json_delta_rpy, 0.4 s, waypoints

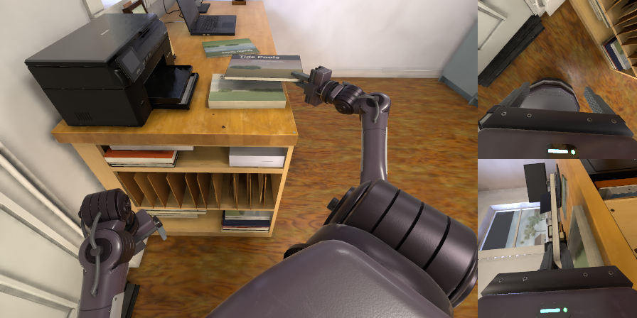R 500 -705 875, 99 -10 -4, -4 0 -100, 12. L 442 -29 653, 0 0 -100, 0 -100 0, 110. Head -44 46. Camera 112 -60 1225, 50 -48 -72, -69 -72 0

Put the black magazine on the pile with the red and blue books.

{"right": {"position": {"x": 141.0, "y": -25.5, "z": 73.9}, "rotation": {"roll": -5.9, "pitch": 8.7, "yaw": -14.4}, "grip": 0.00}, "left": {"position": {"x": -0.2, "y": 0.1, "z": -0.1}}}
